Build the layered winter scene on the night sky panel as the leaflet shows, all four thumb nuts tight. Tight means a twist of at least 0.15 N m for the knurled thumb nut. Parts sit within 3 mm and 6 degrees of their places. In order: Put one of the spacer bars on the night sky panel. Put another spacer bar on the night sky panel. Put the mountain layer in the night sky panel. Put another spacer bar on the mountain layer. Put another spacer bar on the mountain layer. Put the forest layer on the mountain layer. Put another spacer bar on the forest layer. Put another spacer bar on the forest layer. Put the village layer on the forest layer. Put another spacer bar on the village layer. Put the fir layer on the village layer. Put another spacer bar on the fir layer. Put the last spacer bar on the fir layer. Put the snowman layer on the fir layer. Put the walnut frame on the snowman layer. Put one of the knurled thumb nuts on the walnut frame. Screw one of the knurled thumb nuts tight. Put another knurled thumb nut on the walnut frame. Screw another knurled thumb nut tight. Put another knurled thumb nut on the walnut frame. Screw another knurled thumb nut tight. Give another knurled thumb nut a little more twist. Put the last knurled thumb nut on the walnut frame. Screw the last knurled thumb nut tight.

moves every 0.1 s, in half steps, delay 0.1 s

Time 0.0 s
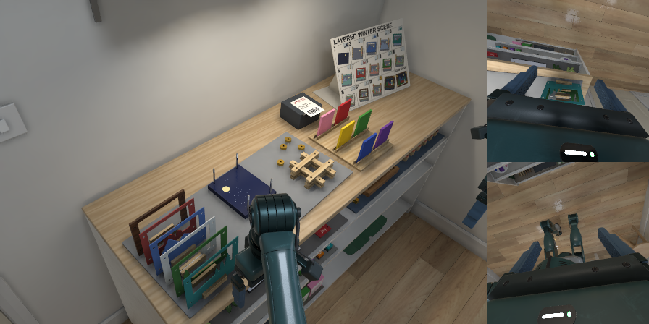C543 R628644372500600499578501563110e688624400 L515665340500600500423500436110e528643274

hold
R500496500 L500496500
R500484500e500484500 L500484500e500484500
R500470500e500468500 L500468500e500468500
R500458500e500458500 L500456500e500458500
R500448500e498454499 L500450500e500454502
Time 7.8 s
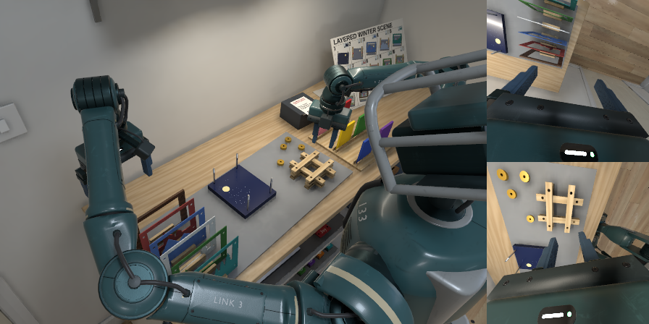C543 R565680462499600500589501454040e640623468 L444638377500600500433500426110e467615312

R519536510502528500500
R518534508500526500500
R514530507500522500500
R510520506500516500500
R505510503500508500500
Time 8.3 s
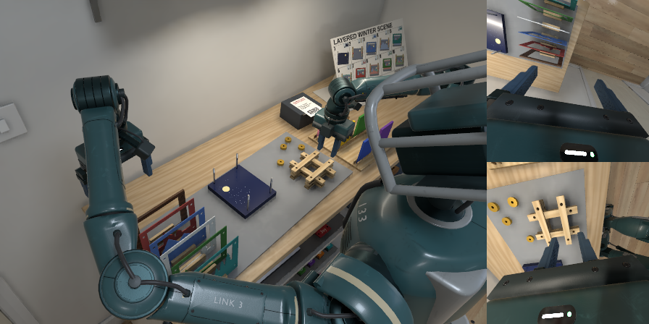C543 R570690464499600500574501433037e645627467 L444638377500600500433500426110e467616312

R502504501500502500503
hold
hold
R500498500500500500496
hold
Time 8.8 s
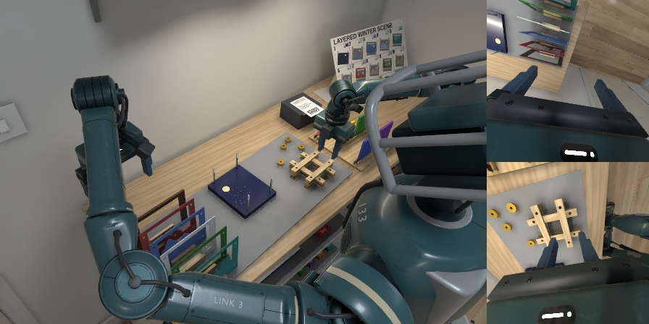C543 R571691465499600500572500430040e646627467 L444638377500600500433500426110e467616312

hold
hold
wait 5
R498512500
R497524503
R497536503
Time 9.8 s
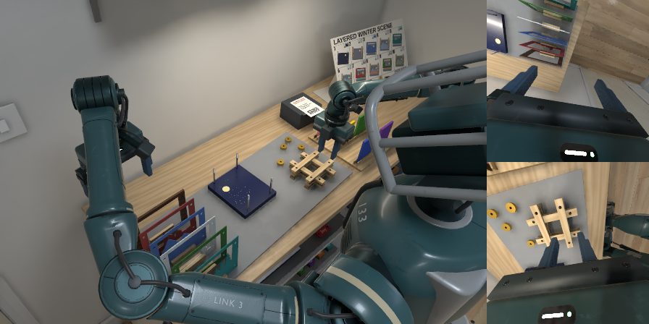C543 R571693465499600500572500430036e646628467 L444638377500600500433500426110e467616312

R497546503
R497550503
R495546503
R495538503
R497528503
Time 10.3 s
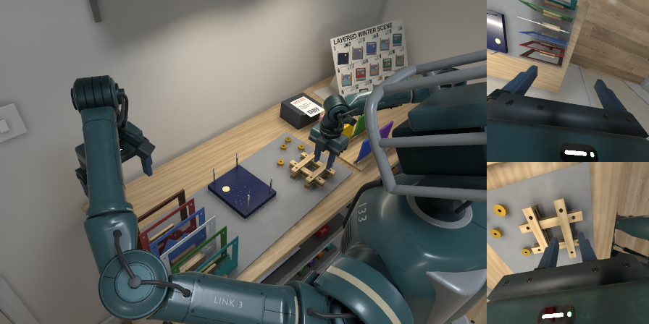C543 R570705466500600500572500430036e643631469 L444638377500600500433500426110e467616312

R500514500
hold
hold
hold
R498504500
R498508500
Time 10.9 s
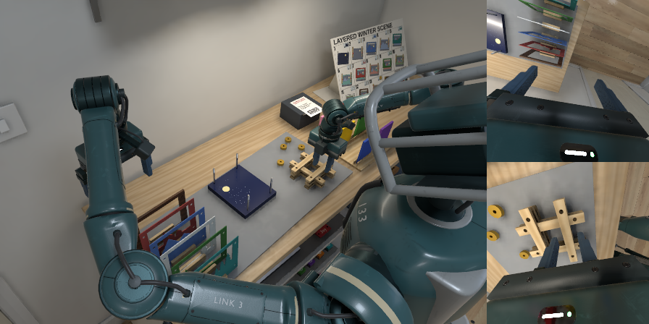C543 R569708466499600500571500430036e642632469 L444638377500600500433500426110e467616312

R500516498
R501520498e494498501
R500516498500502500500
R500510500
R500506500
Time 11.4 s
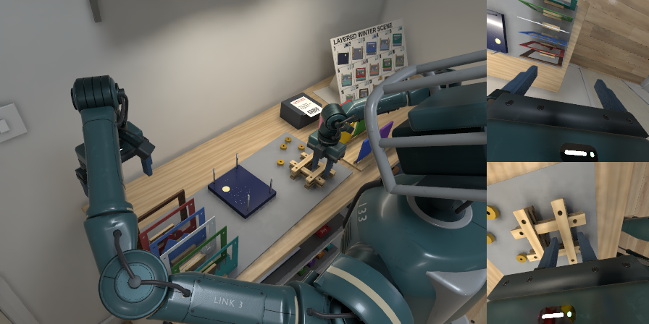C543 R569711465499600500571500430036e640632469 L444638377500600500433500426110e467616312

hold
hold
R500500500500500500495
hold
R500500500500500500495
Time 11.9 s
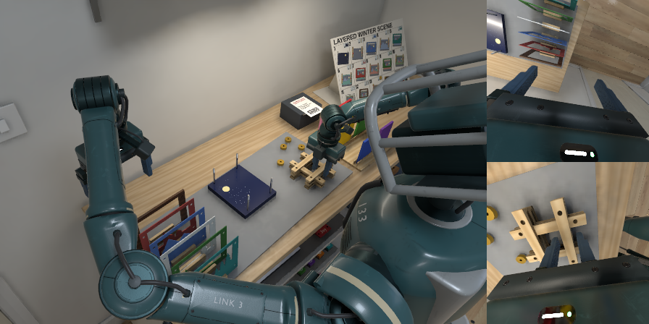C543 R569712465499600500571500429031e640632470 L444638377500600500433500426110e467616312

hold
R500500500500500500495
hold
R500500500500500500495
hold
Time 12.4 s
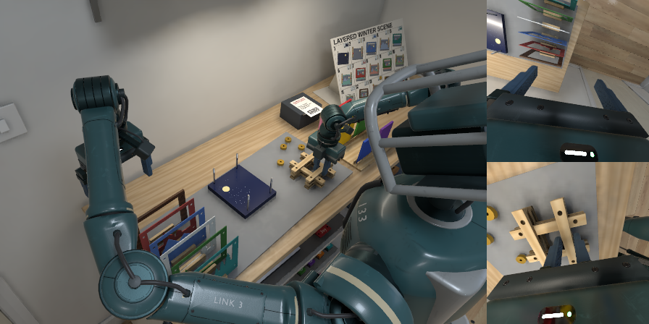C543 R569712465499600500571500429019e640632470 L444638377500600500433500426110e467616312

R500500500500500500495
hold
hold
R500500500500500500505
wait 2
R500484500
R500466500
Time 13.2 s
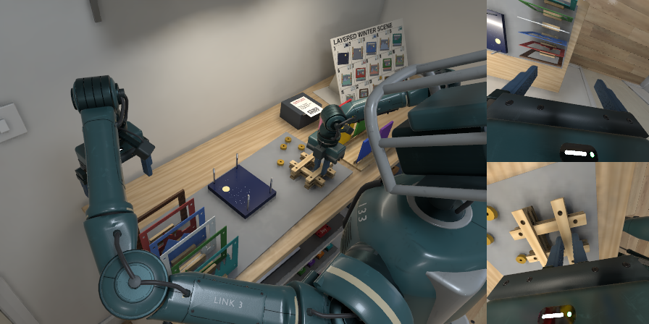C543 R569712465500600500571500429017e640632470 L444638377500600500433500426110e467616312

R496448499
R489438497
R467444494
R444456489
R430468485
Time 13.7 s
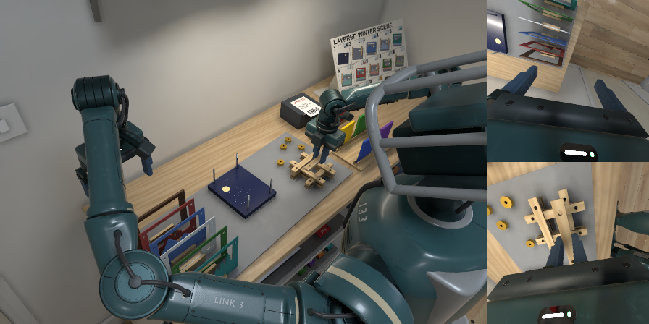C543 R564697464499600500571501429017e639628469 L444638377500600500433500426110e467616312

R426480484e422476509
R424484486e421478505
R422484486e422484501
R420488485e421488497
R420492485
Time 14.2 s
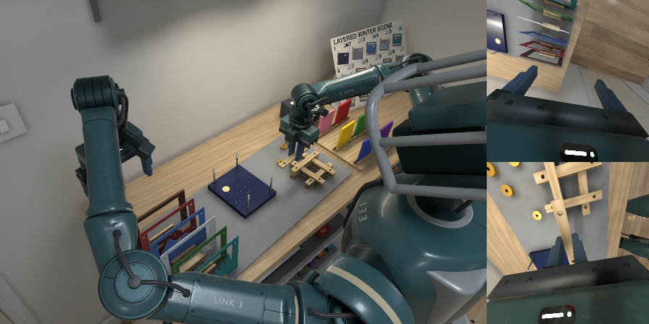C543 R543692460500600500571500429017e618622471 L444638377500600500433500426110e467615312

R420496487
R421500489
R421502489
R423502488
R425502488
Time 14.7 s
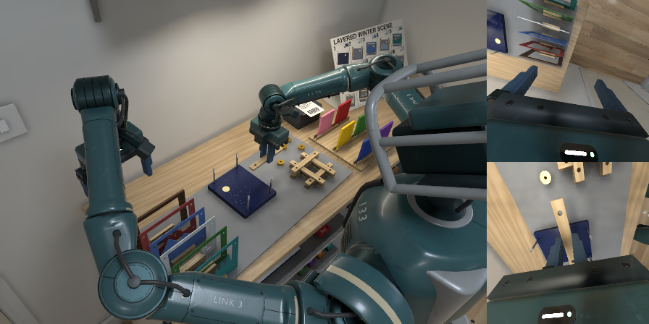C543 R521692456500600500571500429017e596622468 L444638377500600500433500426110e467615312

R429504489
R444504491
R460502496
R479500499
R494500500
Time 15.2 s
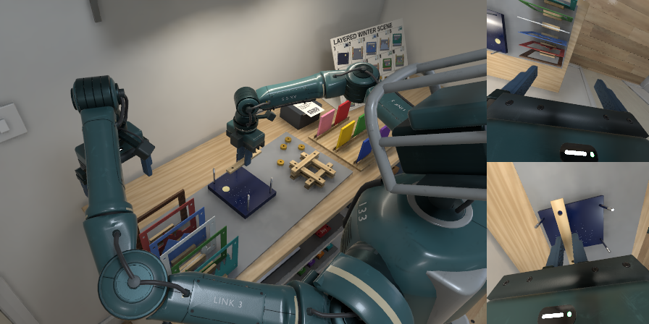C543 R506692454500600500571500429017e580625461 L444638377500600500433500426110e467615312

hold
hold
R495500503
R485502508
R476506512
